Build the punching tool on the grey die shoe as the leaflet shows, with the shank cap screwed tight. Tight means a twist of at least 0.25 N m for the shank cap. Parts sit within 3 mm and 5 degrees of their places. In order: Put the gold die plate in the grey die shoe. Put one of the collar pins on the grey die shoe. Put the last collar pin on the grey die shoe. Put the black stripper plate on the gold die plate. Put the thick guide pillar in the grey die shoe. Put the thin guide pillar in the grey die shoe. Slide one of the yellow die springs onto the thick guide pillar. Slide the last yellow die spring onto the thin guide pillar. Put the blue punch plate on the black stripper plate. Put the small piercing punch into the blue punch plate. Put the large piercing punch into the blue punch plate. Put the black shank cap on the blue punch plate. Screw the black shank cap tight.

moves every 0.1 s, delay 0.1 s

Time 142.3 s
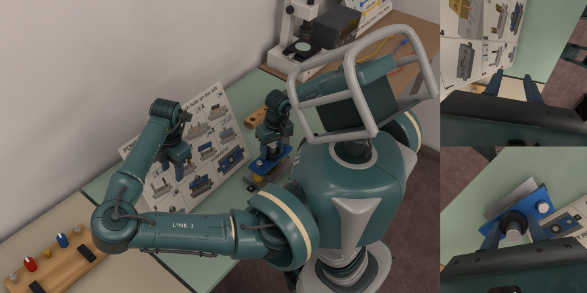C546 R544743485501600501406501465053e606696525 L469712435500600500575500434044e452666363

R500499501500554500500
R500500500500542500500e500499500
R500500499500521499500
hold
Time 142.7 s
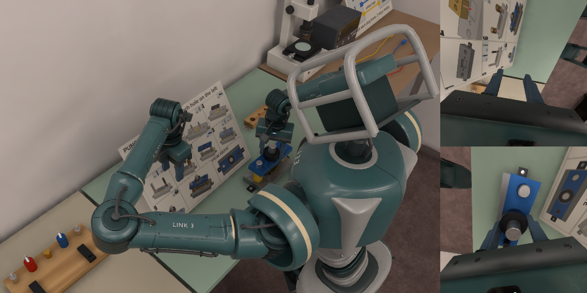C546 R544743485500600500404500528053e607697525 L470712435500600500575500434044e452666363

R500500500500502500500
hold
hold
R500500500500507500500
R500500500500512500500
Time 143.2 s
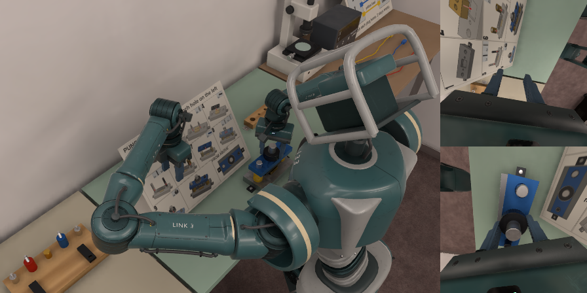C546 R544743485500600500405500530053e606697525 L469712435500600500575500434044e452666363

R500500500500509500500
hold
hold
R500500500500502500516
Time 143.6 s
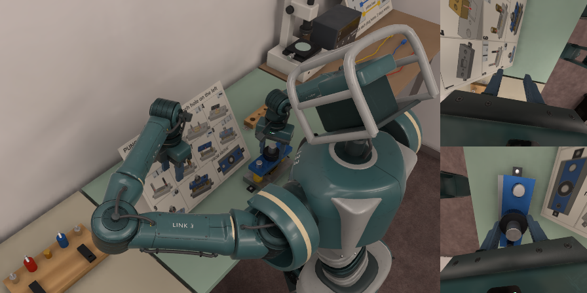C546 R544743485500600500408500539053e606697525 L469712435500600500575500434044e452666363

hold
hold
hold
R500498500
